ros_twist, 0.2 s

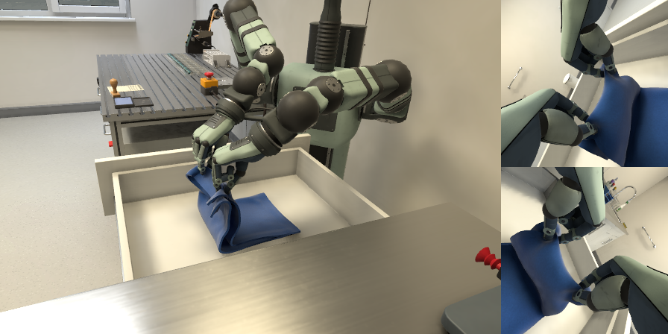R 589 -119 884, 11 -11 -99, 93 -34 14, 0, tips 12 37 104, 13 51 105, 6 38 53, -8 36 47. L 646 -48 884, 10 -12 -99, -33 93 -14, 0, tips 12 -37 104, 13 -51 105, 6 -38 53, -8 -36 47. Camera 1155 200 1221, -83 -32 -45, -38 92 4

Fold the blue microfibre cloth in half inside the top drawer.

right_twist: {linear: {x: -0.058, y: 0.055, z: -0.063}, angular: {x: 0.17, y: 0.21, z: 0.00}}
right_gripper: {position: 0.000}
right_thumb: {thumb_x: 0.000, thumb_y: 0.000, thumb_z: 0.000}
right_index: {index_x: 0.000, index_y: 0.000, index_z: 0.000}
right_middle: {middle_x: 0.000, middle_y: 0.000, middle_z: 0.000}
right_ring: {ring_x: 0.000, ring_y: 0.000, ring_z: 0.000}
left_twist: {linear: {x: -0.059, y: 0.056, z: -0.061}, angular: {x: 0.20, y: 0.18, z: 0.00}}
left_gripper: {position: 0.000}
left_thumb: {thumb_x: 0.000, thumb_y: 0.000, thumb_z: 0.000}
left_index: {index_x: 0.000, index_y: 0.000, index_z: 0.000}
left_middle: {middle_x: 0.000, middle_y: 0.000, middle_z: 0.000}
left_ring: {ring_x: 0.000, ring_y: 0.000, ring_z: 0.000}
